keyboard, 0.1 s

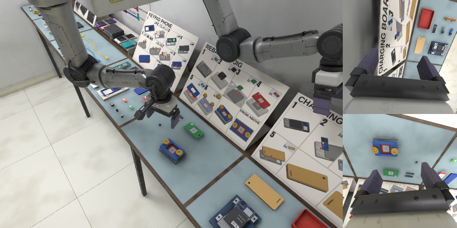R -32 576 524, 0 100 0, -86 0 51, 94. L 455 418 443, 23 93 -29, -79 0 -62, 94. Base. Camera 747, 0 73 69, 100 0 0

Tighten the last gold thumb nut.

esc
